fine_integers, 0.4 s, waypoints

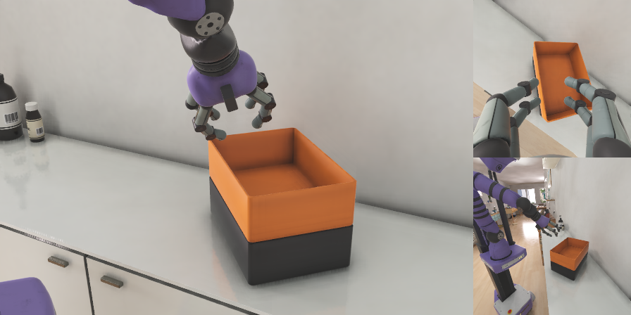R 461 206 1100, 32 58 -75, 95 -16 28, 40, tips 18 -28 146, 18 28 146, -18 28 146, -18 -28 147. Camera 257 -518 1362, 25 88 -40, 96 -28 -1
46120,20580,110009,-20144,-18718,-9846,3988,1828,-2798,14624,1842,2790,14644,-1842,2819,14625,-1842,-2789,14664

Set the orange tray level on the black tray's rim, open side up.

done
